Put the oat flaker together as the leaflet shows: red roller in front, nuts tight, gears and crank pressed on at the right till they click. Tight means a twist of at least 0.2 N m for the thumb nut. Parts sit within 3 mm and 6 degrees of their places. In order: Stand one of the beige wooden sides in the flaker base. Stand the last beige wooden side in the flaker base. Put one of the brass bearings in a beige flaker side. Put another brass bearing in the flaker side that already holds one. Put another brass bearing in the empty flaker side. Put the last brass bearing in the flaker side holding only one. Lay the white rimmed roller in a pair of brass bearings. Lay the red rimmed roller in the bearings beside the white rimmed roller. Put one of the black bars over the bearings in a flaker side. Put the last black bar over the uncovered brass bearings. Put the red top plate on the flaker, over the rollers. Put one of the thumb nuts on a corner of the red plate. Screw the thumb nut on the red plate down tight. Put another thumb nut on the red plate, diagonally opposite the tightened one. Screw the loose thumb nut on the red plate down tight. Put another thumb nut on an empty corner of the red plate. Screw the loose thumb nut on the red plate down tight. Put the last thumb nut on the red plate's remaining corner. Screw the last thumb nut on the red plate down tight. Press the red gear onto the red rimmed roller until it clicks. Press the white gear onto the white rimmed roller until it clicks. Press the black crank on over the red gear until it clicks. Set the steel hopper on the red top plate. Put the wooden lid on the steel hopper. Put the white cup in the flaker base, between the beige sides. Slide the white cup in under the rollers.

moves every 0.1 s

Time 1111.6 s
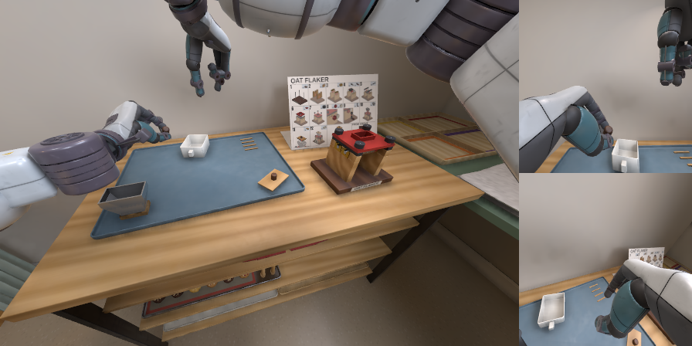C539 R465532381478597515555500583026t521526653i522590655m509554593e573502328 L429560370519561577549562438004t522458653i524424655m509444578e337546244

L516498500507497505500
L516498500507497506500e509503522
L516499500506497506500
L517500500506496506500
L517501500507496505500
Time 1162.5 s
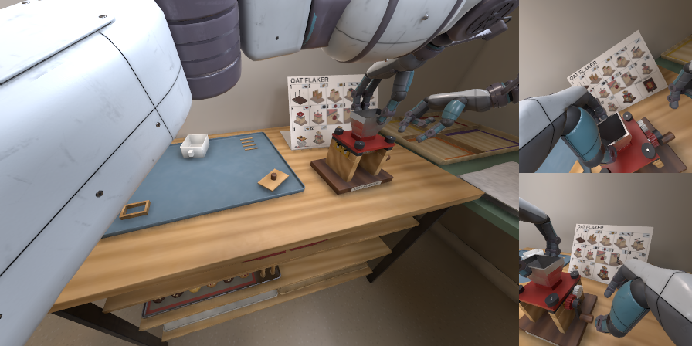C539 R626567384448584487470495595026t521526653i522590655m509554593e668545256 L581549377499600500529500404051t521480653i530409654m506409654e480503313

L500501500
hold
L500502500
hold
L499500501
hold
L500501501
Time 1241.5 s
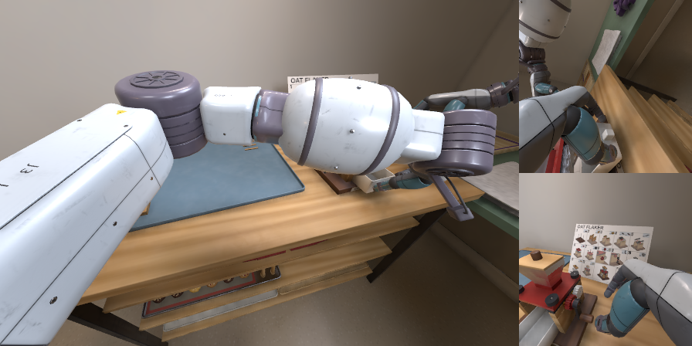C539 R626567384448584487470495595026t521526653i522590655m509554593e668544256 L592587342484585551405500469032t521477654i522404655m508446593e462531323

L500503503t500491500i501511500
L500504502t500500499i500504500
L499503500t500496499i500505499m500500499
L499502500t500499500i500502500m500499500
Lt500497500i501505500m500500501
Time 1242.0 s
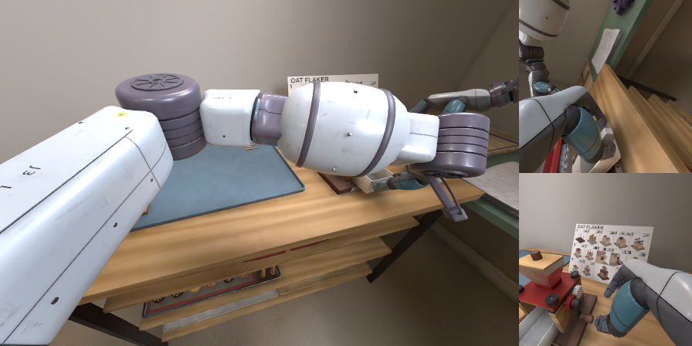C539 R626567384448584487470495595026t521526653i522590655m509554593e668544256 L592588343484585551405500469022t522471653i522413655m508446592e462532323

L500501501t500497500m500500501
Lt500495499i500505499m500500499
Lt500501500i499500500m500500499
Lt500501500i499500500m500499500
Lt500496499i500504499m500500499
Lt500498500i500502500m500500501
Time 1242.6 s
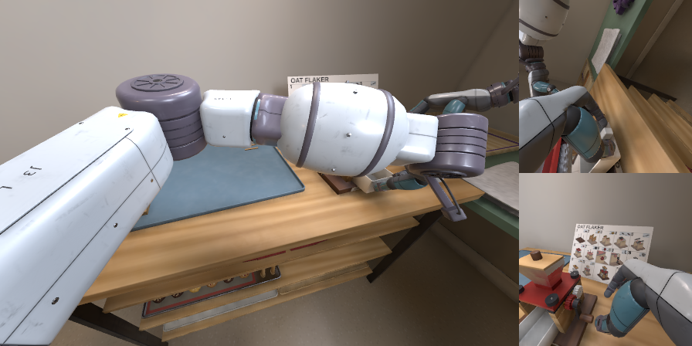C539 R626567384448584487470495595026t521526653i522590655m509554593e668544256 L592589343484585551405500469018t522469653i523416654m508445592e462532323

L501500501t500497500i501503500
Lt500498501i500502501
Li500503501
Lt500497500i500504500
Lt500496500i501506500
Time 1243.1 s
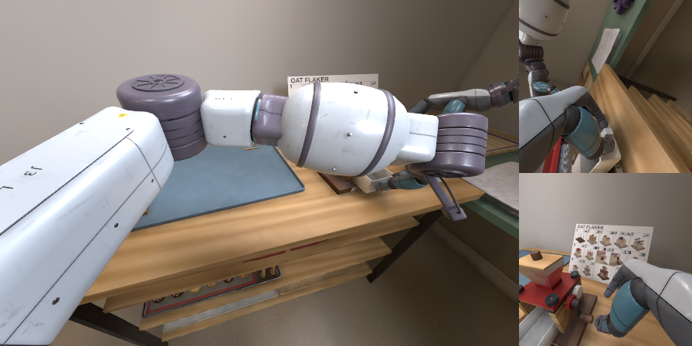C539 R626567384448584487470495595026t521526653i522590655m509554593e668544256 L592589343484585551405500469011t522465653i523421655m508446593e462532323

Lt500496500i501506500
Lt500496500i501505500
Lt499496500i500506500
Lt499499500i500501500
Lt500497499i501504498m500500499
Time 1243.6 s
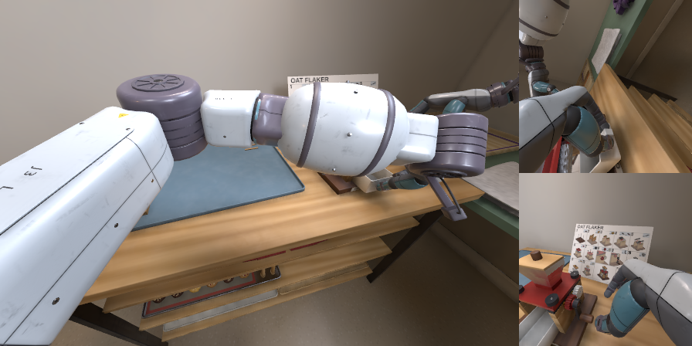C539 R626567384448584487470495595026t521526653i522590655m509554593e668544256 L592589343484585551405500469004t521461654i524427656m508446593e462532323

Lt501493498i501507497m500500496
Lt501491497i501510497
Li501509498m500500496
Lt501491498m500500496
Lm500500496
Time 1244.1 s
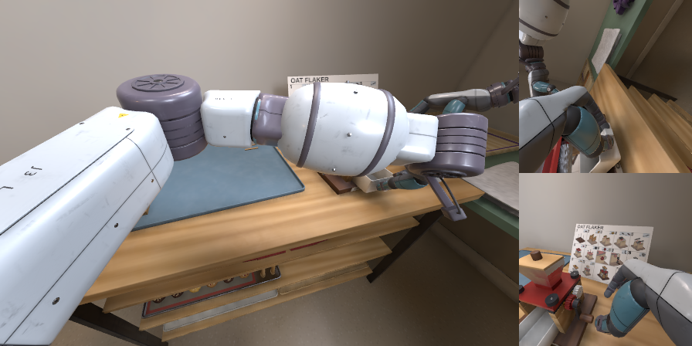C539 R626567384448584487470495595026t521526653i522590655m509554593e668544256 L592589343484585551405500469003t522460653i524428655m509445588e462532323

Lm500500496
Lm500500496
hold
Lm500500496
hold
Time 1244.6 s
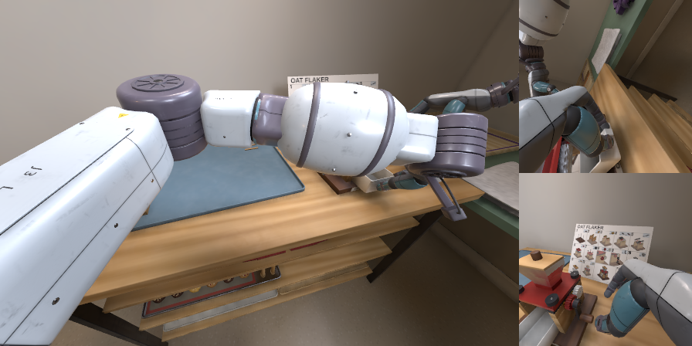C539 R626567384448584487470495595026t521526653i522590655m509554593e668544256 L592589343484585551405500469003t522460653i524428655m509445582e462532323

hold
Lm500499498
L500500501
L500500502
L499500503
L499500504
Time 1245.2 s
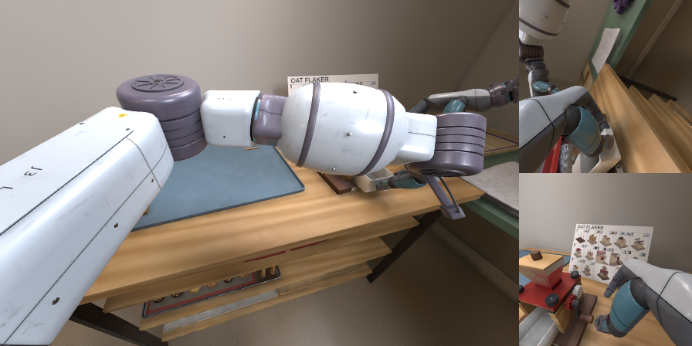C539 R626567384448584487470495595026t521526653i522590655m509554593e668544256 L592589344484585551405500469003t522460653i524428655m509444579e462532323

L499500505
L499500506
L498500506
L498501506
L498501506
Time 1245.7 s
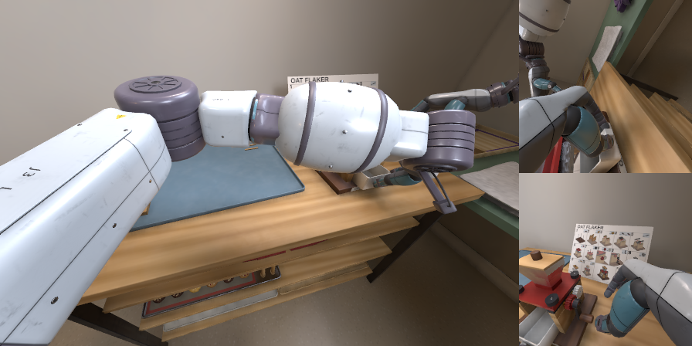C539 R626567384448584487470495595026t521526653i522590655m509554593e668544256 L591589347484585551405500469003t522460653i524428655m509444579e461533323

L498500506
L498500506e498497500
L498500505
L498500505
L498500505
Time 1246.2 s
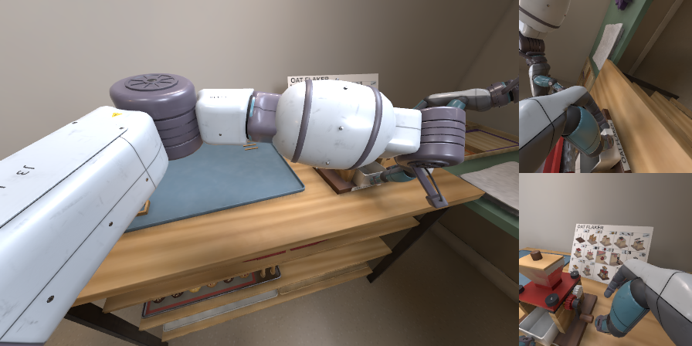C539 R626567384448584487470495595026t521526653i522590655m509554593e668544256 L590588350484585551405500469003t522460653i524428655m509444579e460532323

L498500506
L498500506
L498500506
L498501506
L498501506
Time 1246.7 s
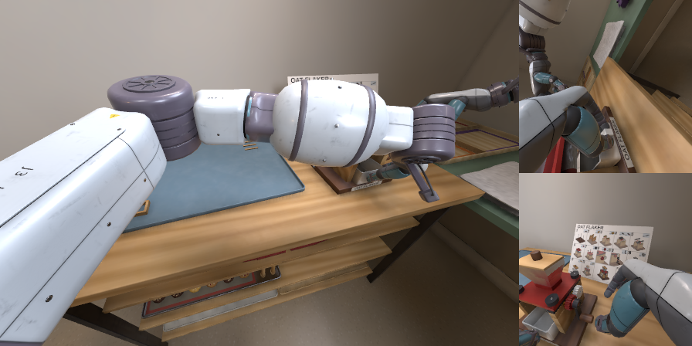C539 R626567384448584487470495595026t521526653i522590655m509554593e668544256 L589589353484585551405500469003t522460653i524428655m509444579e458533324

L499500506
L499500506
L499500506
L498500506
L498500506
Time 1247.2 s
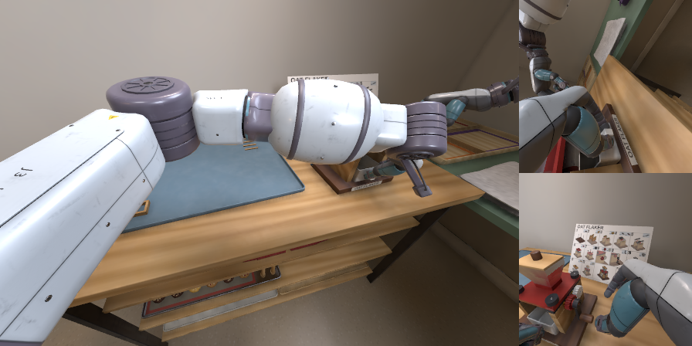C539 R626567384448584487470495595026t521526653i522590655m509554593e668544256 L588588356484585551405500469003t522460653i524428655m509444579e458533324

L498500505
L498500504
hold
hold
L500500500
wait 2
L500500501
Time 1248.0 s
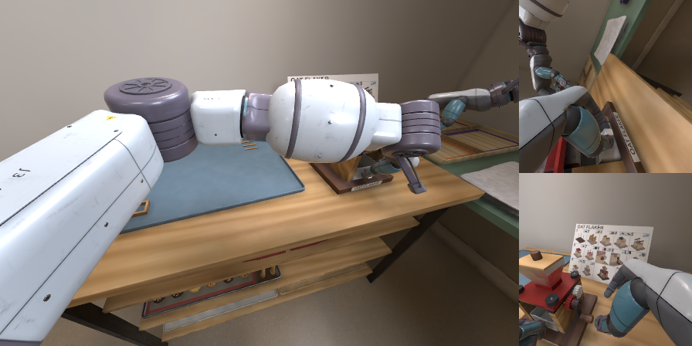C539 R626567384448584487470495595026t521526653i522590655m509554593e668544256 L588588358484585551405500469003t522460653i524428655m509444579e457533324

hold
L500500502
Le500495499
L499501502
L499500502
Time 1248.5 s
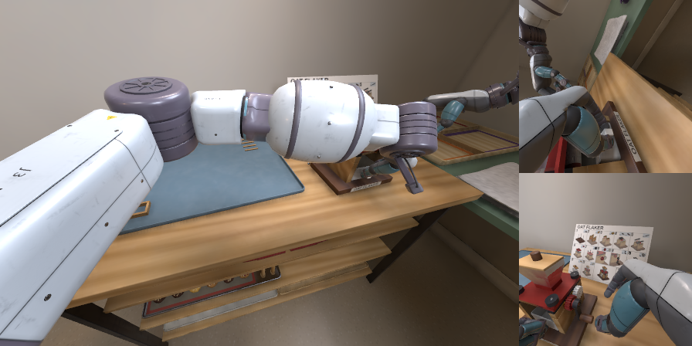C539 R626568385448584487470495595026t521526653i522590655m509554593e668545257 L587590359484585551405500469003t522460653i524428655m509444579e457533324

L499501502
L500500500
hold
hold
hold
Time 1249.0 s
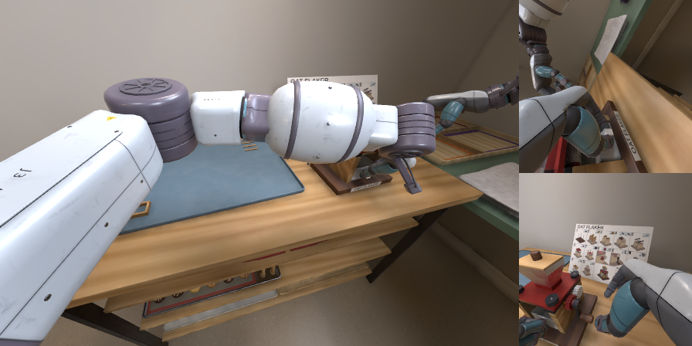C539 R626568385448584487470495595026t521526653i522590655m509554593e668545257 L587590359484585551405500469003t522460653i524428655m509444579e457533324

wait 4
L499500501t502491497
hold
hold
L500500501
hold
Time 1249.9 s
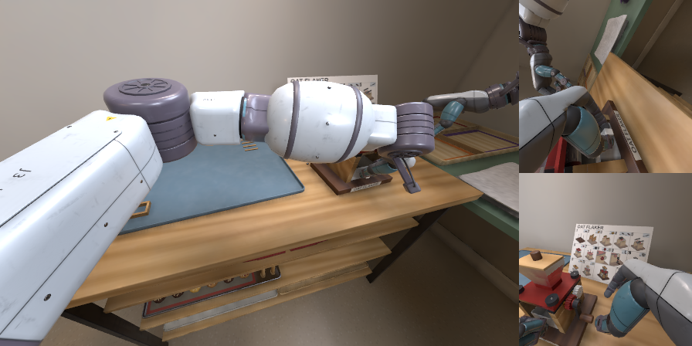C539 R626568385448584487470495595026t521526653i522590655m509554593e668545257 L587590359484585551405500469003t522460653i524428655m509444579e456534324

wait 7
Lt501494498i501506498
Lt500498500i500502500
Lt500501500i500499500
hold
Li500499500
Lt500501500i500499500
Lt500503500i499496500
Lt500508500i499490499m500500502
Lt500510500i499488499m500501509
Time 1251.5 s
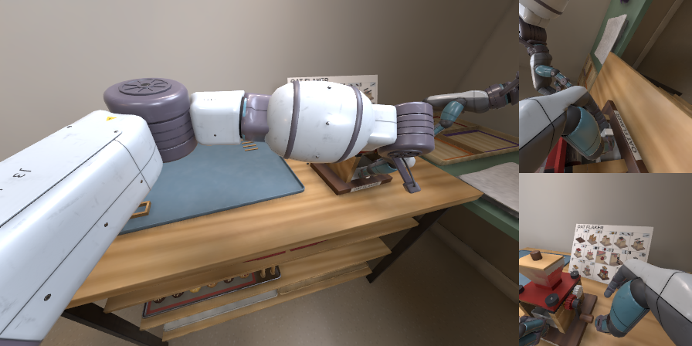C539 R626568385448584487470495595026t521526653i522590655m509554593e668545256 L587590359484585551405500469011t522465653i523423655m509444579e456534324

Li499490500m500501506
Lt500503500i499495500m500503506
Lm500502505
Lt500499500
L502498496
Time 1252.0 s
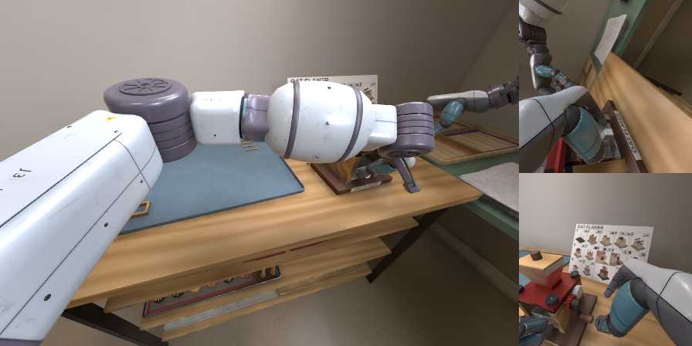C539 R626568385448584487470495595026t521526653i522590655m509554593e668545256 L587590359484585551405500469021t522472653i522413655m509448589e456534324

L504496491m500499502
L506493484m500499502
L505489480
L501484477498498499500m500499502
L496479476496496498500e497488499
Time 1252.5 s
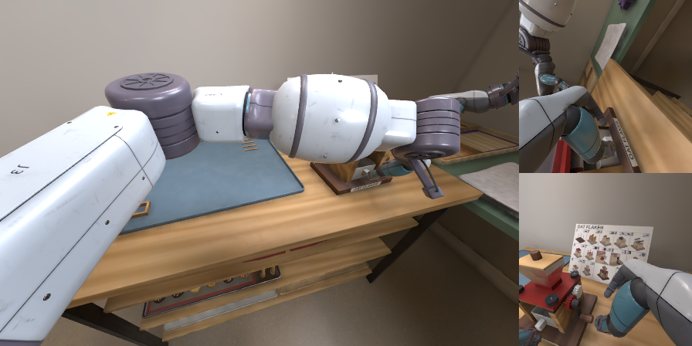C539 R626568385448584487470495595026t521526653i522590655m509554593e668545257 L589585351484585550405501469021t522471653i522413655m509447592e458531323

L489475476495496498500
L484473478495495498500
L480476483495495497500e482488499
L477480489495495497500e478478497
L475483495495495498500e476471496
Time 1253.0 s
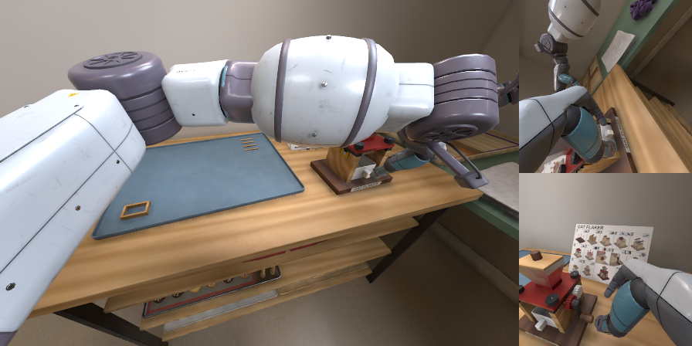C539 R626567385448584487470495595026t521526653i522590655m509554593e668545256 L581572340485590541408503461021t522471653i522413655m509446593e450523323

L474484498495495498500
Re500498500 L473485500495495498500e472490497
L470489500495496498500
L468488502495496498500
L466488502495495497500e466499495
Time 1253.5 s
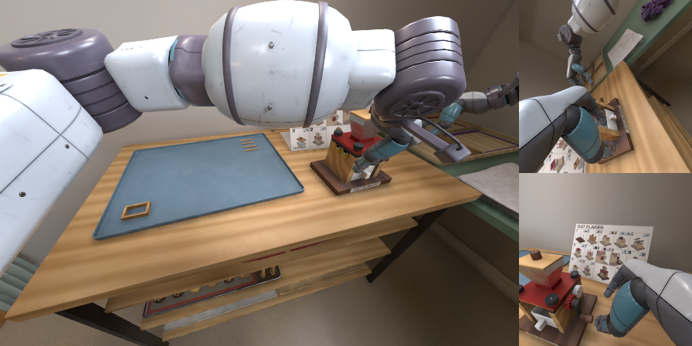C539 R626569385448584487470495595026t521526653i522590655m509554593e668545256 L565566339486593533412504453021t522471653i522413655m509446593e435519321

L465488502495495497500
L464489502495496498500t500501500i500499500
L464489502496496498500e465497491
L463491502496495498500t500503500i500497500
L462491501495495498500t500504500i500496500
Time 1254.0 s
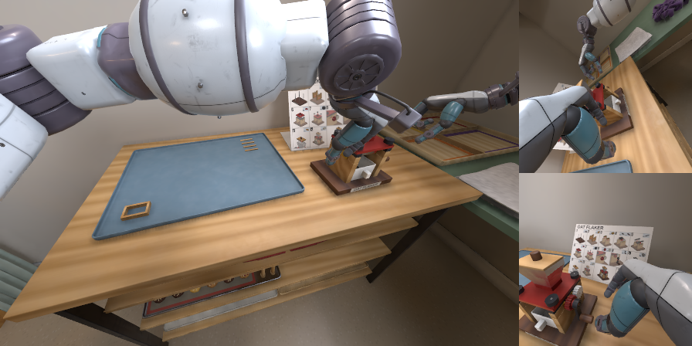C539 R626568385448584487470495595026t521526653i522590655m509554593e668545257 L547560340489596525416504446023t522472653i522412655m509446593e415518316

L461493500495496498500t500502500i500498500
L462493501495496498500t500504500i499496500
Re500501500 L463493503495495498500t500502500i499498500e466502486
L464493503495495498500t500505500i499495500
L465494502495496498500t500502500i500499500
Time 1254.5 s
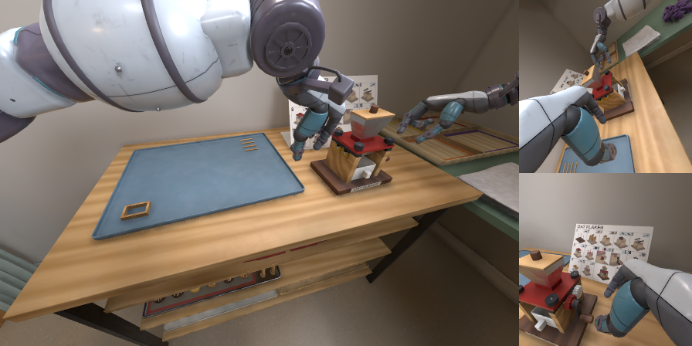C539 R626568385448584487470495595026t521526653i522590655m509554593e668545257 L527556340492598516421503439030t521477653i522407655m509446593e396521309

L465496502495496498500t500505500i500496500
L465497502496495498500t500502500i500499500e470504483
L465497502497493498500t500505500i500495500
L466496502498491499500t500501500i500499500
L466495504498490499500t500504500i500496500e476498482
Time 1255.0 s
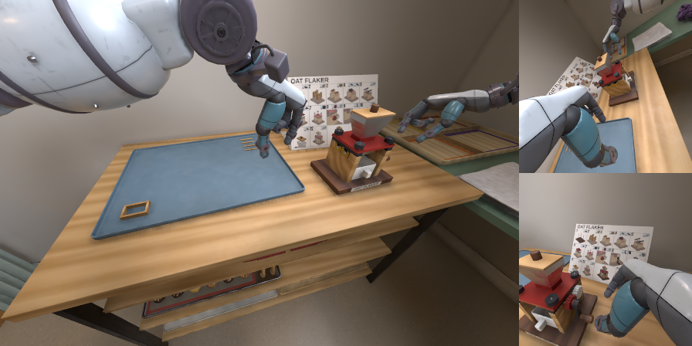C539 R626567385448584487470495595026t521526653i522590655m509554593e668545256 L508554340495599509428503430038t521482653i522402655m509446593e380523300

L466496505498489499500t500501500i500499500
L465497506498489499500t500505500i500495500
L465499506499489499500t500501500i500499500
L466499507499489499500t500504500i500496500e478500480
L466500506499489499500t500501500i500499500
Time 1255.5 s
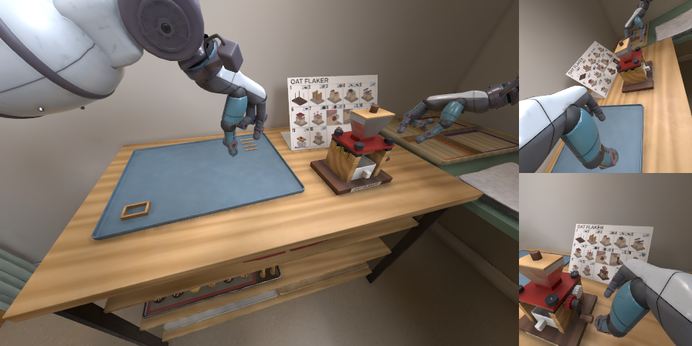C539 R626568385448584487470495595026t521526653i522590655m509554593e668545256 L490553343497600505444503417043t521485653i522399655m509446593e368524290

L466500506498490499500t500505500i500495500
L467500507498490499500t500501500i500499500
L468499509499489499500t500504500i500496500
L468499509499489499500t500501500i500499500e485500483
L466499510498489499500t500505500i500496500
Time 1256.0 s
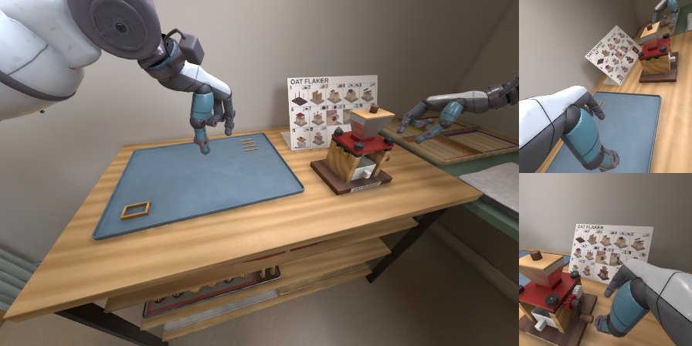C539 R626568385448584487470495595026t521526653i522590655m509554593e668545256 L473553347499600502461501408049t521489653i521394655m509446593e358526280

L467498510499490499500t500501500i500499500
L472499509499491500500t500504500i500496500
L477499507499493500500t500506500i500494500
L484500505499495500500t500510500i500490500
Re500501500 L488500504500496500500t500511500i500489500e496498493
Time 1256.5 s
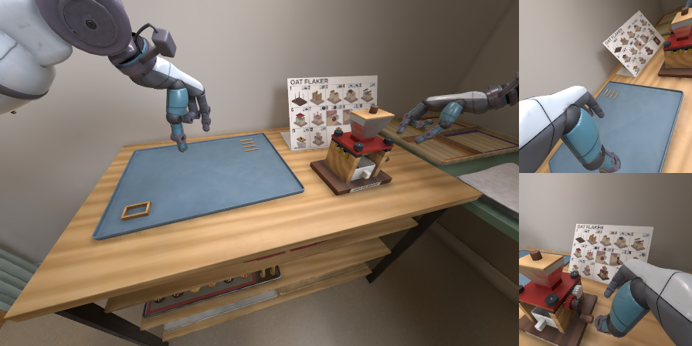C539 R626569385448584487470495595026t521526653i522590655m509554593e668545257 L459553351500600500475500403060t521497653i521387655m509446593e353528273

L494500502t500512500i500490500
Lt500511500i500490499
Lt500509499i500492498
hold
L500500500
